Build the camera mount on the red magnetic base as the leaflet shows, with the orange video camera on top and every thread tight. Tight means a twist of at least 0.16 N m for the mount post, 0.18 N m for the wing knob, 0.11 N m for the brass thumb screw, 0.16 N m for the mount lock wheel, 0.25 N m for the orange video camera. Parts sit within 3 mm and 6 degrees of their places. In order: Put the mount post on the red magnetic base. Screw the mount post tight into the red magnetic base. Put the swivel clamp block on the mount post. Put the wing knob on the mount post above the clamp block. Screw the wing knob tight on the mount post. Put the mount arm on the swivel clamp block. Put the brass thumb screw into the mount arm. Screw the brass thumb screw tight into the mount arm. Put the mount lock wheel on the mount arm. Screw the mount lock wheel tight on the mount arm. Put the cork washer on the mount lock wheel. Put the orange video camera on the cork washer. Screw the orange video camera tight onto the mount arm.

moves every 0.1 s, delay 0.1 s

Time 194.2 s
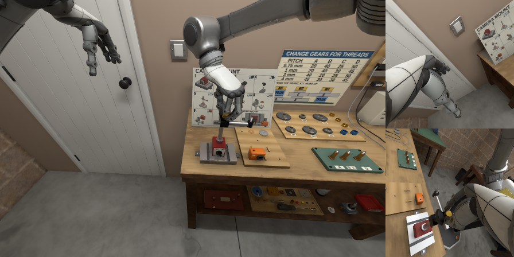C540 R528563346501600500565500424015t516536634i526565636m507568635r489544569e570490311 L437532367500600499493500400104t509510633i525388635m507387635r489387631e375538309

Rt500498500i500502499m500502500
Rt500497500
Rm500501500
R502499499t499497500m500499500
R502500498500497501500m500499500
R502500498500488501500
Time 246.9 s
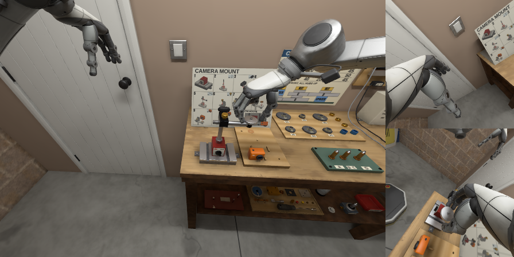C540 R549566344501600500400501498046t513519634i526581635m506581635r489545563e629500281 L437532367500600499493499400104t509510633i525388635m507387635r489387631e375538309

R499500499499441500500r500499506
R499500499499441499500r500498505
R499500499499441499500t500501500m501500500e457506541
R499499499499447499500t501505500i500497500m501497500
R499498499499457499500i500496500m500496500r500500501
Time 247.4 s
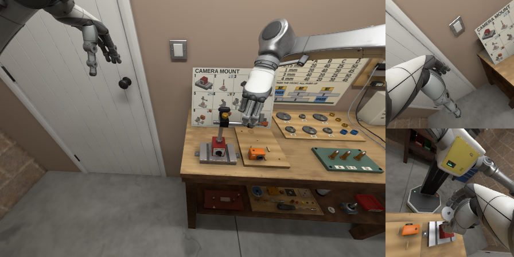C540 R549566344499600500454500411046t513520634i526582635m507582635r489543571e614507302 L437532367500600499493499400104t509510633i525388635m507387635r489387631e375538309

R500499498500473499500t501505500i500496500m500496500
Ri500499500m500496500
Rt500508499i499497500r500500499
Rt501519495i499492498m500493497r500500497
Rt502528491i498487497m499489495
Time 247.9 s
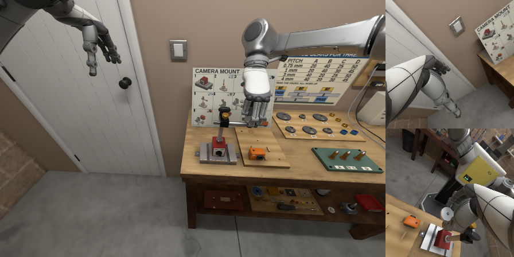C540 R549566344499600500484500401036t514525634i526578635m507577635r489543571e606507308 L437532367500600499493499400104t509510633i525388635m507387635r489387631e375538309

Rt502524493i499489497m499490496r500500497
R501499499500502500500t502525492i498487497m500488496r500500497
R501499499500511500500t502525492r500500497
R501499499500521500500t500517495i499490498m500492498r500500497
R501500498500529500500t500518495r500501497e516499488
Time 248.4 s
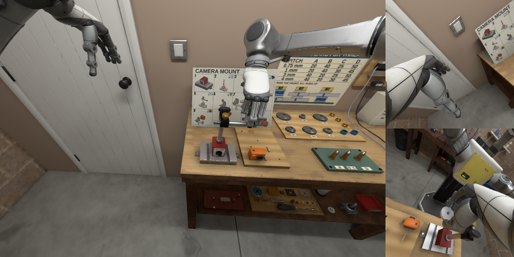C540 R549566344500600500474500404034t515527634i526578635m507577634r489543566e607507308 L437532367500600499493499400104t509510633i525388635m507387635r489387631e375538309

R501500498500533500500t501522494i499488498m500490497r500501497
R501499498500530500500t501525492i498487497m500489496r500501497
R501499499501525501500t502527491i498486497m500488496
R501499499501521501500t502527491r500501498
R501499499500518501500t502529491i498484497m499485496
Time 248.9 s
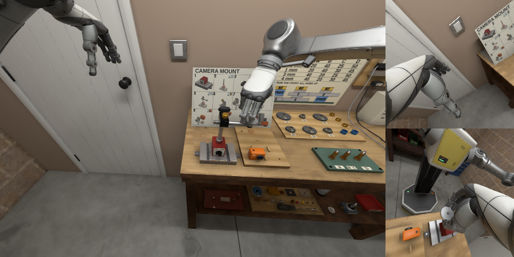C540 R549566344500600500429500429034t515527633i526578635m507576634r489545561e616506300 L437532367500600499493499400104t509510633i525388635m507387635r489387631e375538309

R500499499500517500500t502529491i497483496r500502499
R500499499501518500500t502528491i497484496m500486496
R500499499501518500500t501521494i498489497m500491497
R500500498500517501500t500518496i499491498m500493498
R500500499500517501500t500518496m500493498e508495488
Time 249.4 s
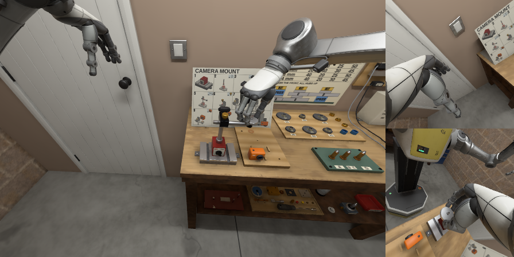C540 R549566344500600500410500456034t515526634i526577635m506575635r489547560e622505293 L437532367500600499493499400104t509510633i525388635m507387635r489387631e375538309

R500499499501518500500t500518495
R500499498501518500500t500518495
R500499498500517500500t500518495
R500499499500517500500t500520495
R500500499501518500500t501522494i498490498m500492497
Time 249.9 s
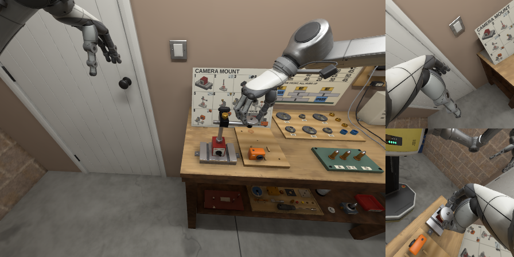C540 R549566344500600499401500487034t514525634i526577635m507575635r489547560e627502286 L437532367500600499493499400104t509510633i525388635m507387635r489387631e375538309

R500499499501518500500t501523494m500491497
R500499499500517500500t501526493i498488498m500490497
R500499499500517500500t502529491i498487497m499488496
R500500499501516500500t502530490i497486496
R499499499501512500500t502529491
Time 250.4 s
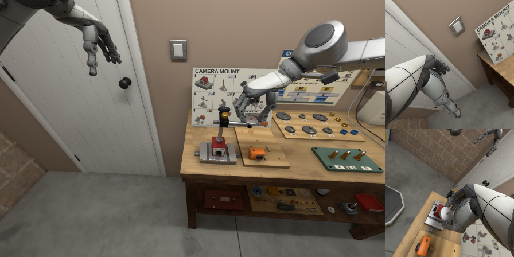C540 R549566345500600500402500519034t514526634i527576635m507575635r489547560e630500280 L437532367500600499493499400104t509510633i525388635m507387635r489387631e375538309

R500499499500499500500t501528492i497487497m500490497
Rt501528491
Rt501528491
Rt501528491
Rt501528491
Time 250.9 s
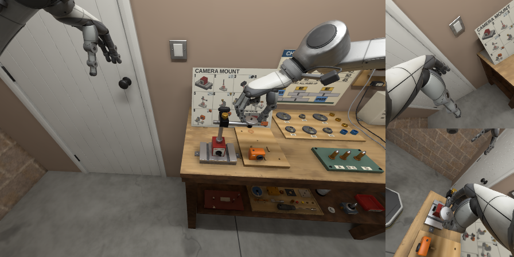C540 R549566344500600500402500520033t515526634i526577635m507575635r489547560e630500278 L437532367500600499493499400104t509510633i525388635m507387635r489387631e375538309

Rt501527492i498487497
Rt501524493i498488497m500491497
R499500499500502500500t500523493
R499500499501505499500t500522494i498489497m500492497
R499499499501507499500t500522494i498490498
R499499499500507500500t500523494
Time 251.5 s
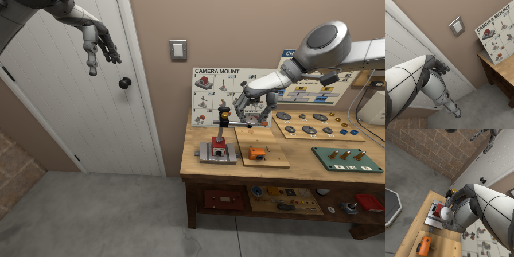C540 R549566344500600500403500523034t514526634i526576635m507575635r489547560e630499278 L437532367500600499493499400104t509510633i525388635m507387635r489387631e375538309

R500499499500505500500t500524493
Rt500525493
Rt500524493i498489497
Rt500525493i498488497m500491497
Rt500522495i498490498m500492498
Rt500509498i499496499m500497499
Rt500499500i500501500m499500500
Rm500501500
R500499499500500500500i500501500m500501500
R500497499t500500499i500501500m500501500
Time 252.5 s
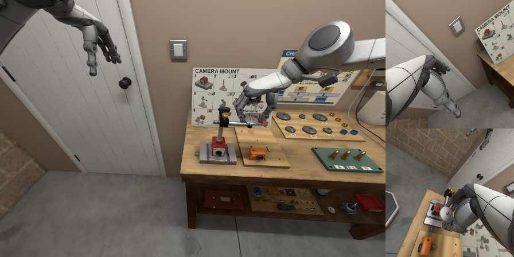C540 R549566345500600500405500530037t514523634i526578635m507576635r489547560e630498277 L437532367500600499493499400104t509510633i525388635m507387635r489387631e375538309

R500495499500501500500t500499500i500503500m500502500
R499491498t499495500i500505500m500505500r500499502
R499488498t499496500i499503500r500498506
R500488499r500497507
R500490499r500498507
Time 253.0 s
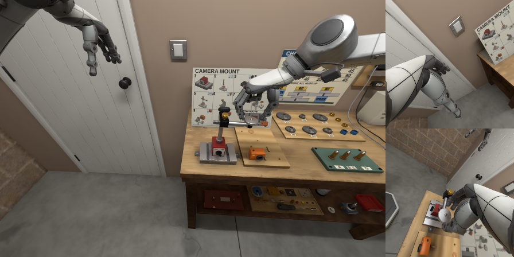C540 R549563345500600500405500530046t513519634i526582635m507581635r489546563e630497276 L437532367500600499493499400104t509510633i525388635m507387635r489387631e375538309

R500493499m500501500r500499505
hold
Rr500500502
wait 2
Rt500498501i500503501m499497499
Rt498491502i497512502m499483490
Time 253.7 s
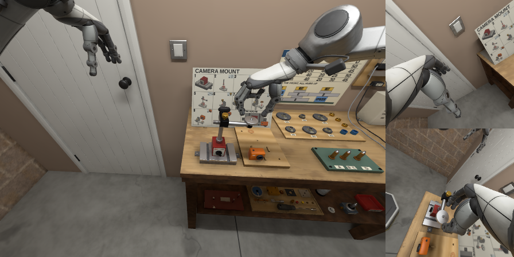C540 R549560345500600500405500530047t513519634i525582635m507582635r489544571e630496275 L437532367500600499493499400104t509510633i525388635m507387635r489387631e375538309

Rt497481501i495522501m499470472
Rt497479499i494521499m500471454
Rt497481497i494517497m502484461
Rm501495480
Rm500499493
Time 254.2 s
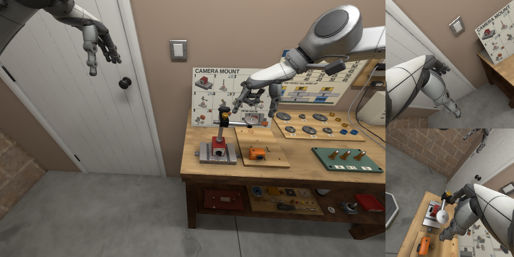C540 R549560345500600500405500530066t510496634i519608636m507547589r489544571e630496275 L437532367500600499493499400104t509510633i525388635m507387635r489387631e375538309

Rm500500496
Rt500504501i499499500
R503497503t501508501i499495501
R506495509t502510501i500493501
R510498516t502511500i500491501
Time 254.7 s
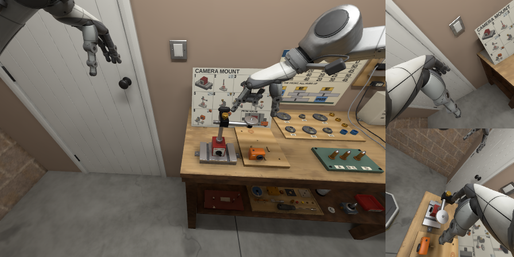C540 R550560345500600500405500530068t509494634i516610635m507547581r489544571e630496275 L437532367500600499493499400104t509510633i525388635m507387635r489387631e375538309

R514504523t502510499i500490500
R518516529500499500500t502510495i500490499
R519527532500498500500t502510493i500490496
R519536531500493500500t503510490i500490493
R518540529501487500500t502510493i500490491
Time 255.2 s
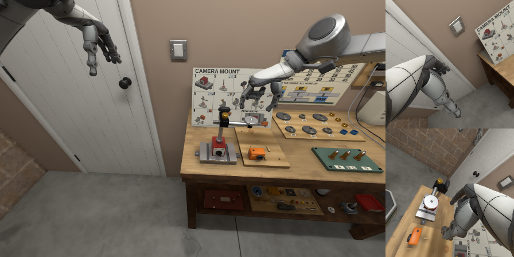C540 R557566359500600499404500529042t513512630i516593634m507547581r489544571e629502283 L437532367500600499493499400104t509510633i525388635m507387635r489387631e375538309

R518542528501485499500t501503496i500491492e490529532
R518543527501487499500i500496495e487529532
R518543527501492500500i500497498
R517542527t500501500i500497500
R516537525t500503500
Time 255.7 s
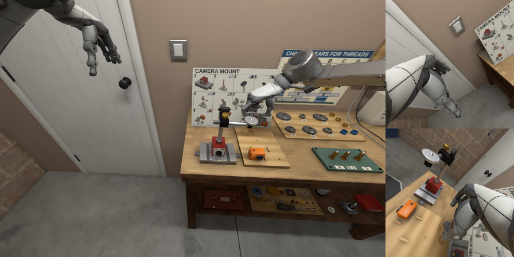C540 R567588374500600500400500507029t514518622i517581623m507547581r489544571e624518298 L437532367500600499493499400104t509510633i525388635m507387635r489387631e375538309

R515532522t501504500i500499500
R512526518t500503499i500497499m500500499
R510521514t500498500i500501500
R507516509t500501500i500501500
R504512505
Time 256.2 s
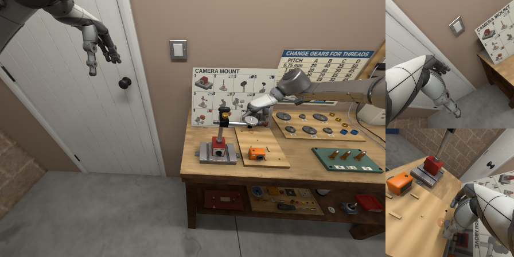C540 R575605386500600500400500507024t515522622i517577623m507547580r489544571e620531307 L437532367500600499493499400104t509510633i525388635m507387635r489387631e375538309

R502506501
R500501499
hold
R500499499
hold
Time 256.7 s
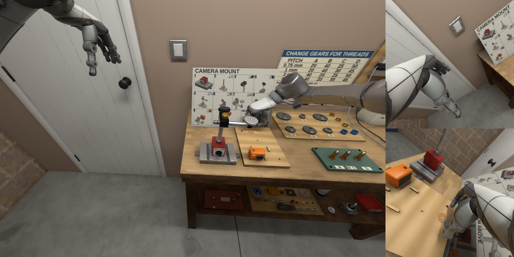C540 R576609387500600500400500507024t515523622i517579623m507547580r489544571e619534308 L437532367500600499493499400104t509510633i525388635m507387635r489387631e375538309

R500502499
R500505499
R500508499
R501511499
R501513499
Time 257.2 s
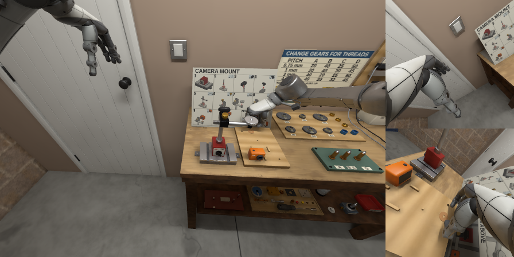C540 R576612387500600500400500507024t515523622i517579623m507547580r489544571e619535309 L437532367500600499493499400104t509510633i525388635m507387635r489387631e375538309

R500512499t500501500i500499500
R500509499t501504500i501496500
R500506499t501508500i501492500
R500503499t502510500i501490500
Rt500503499i500498499
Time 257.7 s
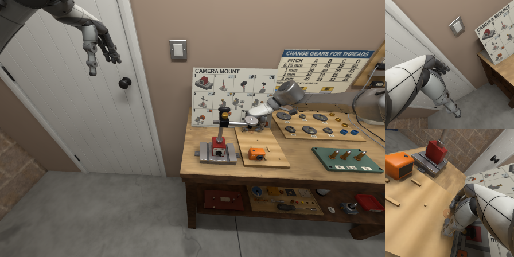C540 R576617388500600500400500507015t516528622i518573623m507547580r489544571e619539309 L437532367500600499493499400104t509510633i525388635m507387635r489387631e375538309

Rt500504499i500496499m500500497r500500497
Rt500504499i500496499
Rt500504500m500500496r500500497
Rt500499501i500501501m500500503r500500503
Rt500502499i500498499m500500502r500500502
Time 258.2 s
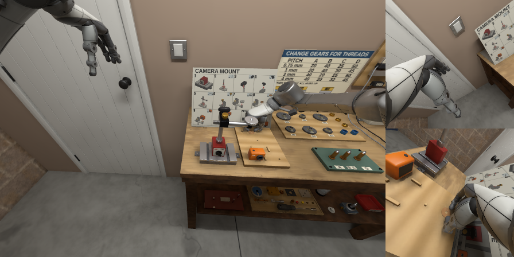C540 R576618388500600500400500507009t517532622i518569623m507547576r489544568e619539309 L437532367500600499493499400104t509510633i525388635m507387635r489387631e375538309

R500500499t500503499m500500499r500501498
Ri500497499r500500497
Rt500499501i500501501m500500502r500500502
Rt500499501i500501501
Rt500503500i500498500m500501501r500500501
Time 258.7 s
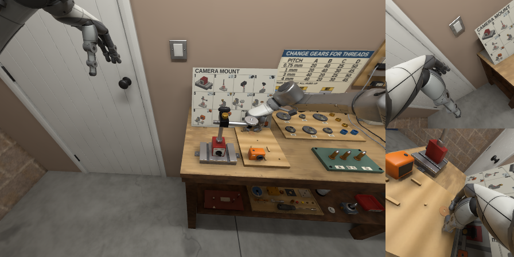C540 R576618388500600500400500507007t517534622i518567623m507546578r489544570e619539309 L437532367500600499493499400104t509510633i525388635m507387635r489387631e375538309

Rt500498500i500502501m500501501r500500501
R500499498t499494500i499506501
Rt498490500i498511500m500500502
Rt498490500i498513500
Ri498511500
Ri499507500
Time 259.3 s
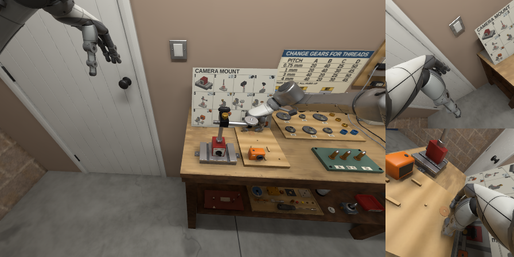C540 R576618387500600500400500507020t516526622i517577623m507547580r489544571e619539309 L437532367500600499493499400104t509510633i525388635m507387635r489387631e375538309

hold
Ri500501500
hold
Ri500499501
Ri500498501
R500496499i500497501
R500492499i500497500
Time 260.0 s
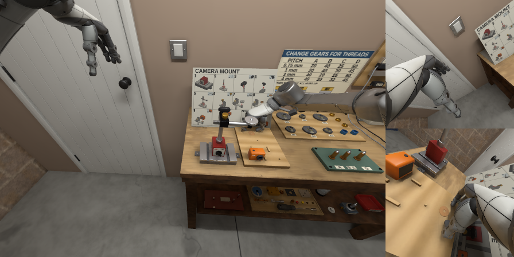C540 R576617387500600500400500507026t515523622i516582624m507547580r489544571e619539309 L437532367500600499493499400104t509510633i525388635m507387635r489387631e375538309

R500486499i500497500
R500482498
R500483498i500499500
R500485499
R500490499
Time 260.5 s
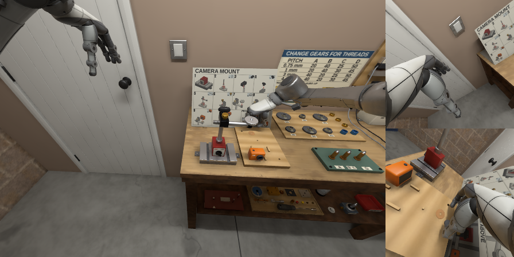C540 R576610387500600501400500507024t515522622i517579624m507547580r489544571e620536308 L437532367500600499493499400104t509510633i525388635m507387635r489387631e375538309

hold
hold
R499499494
R498498490
R499498491
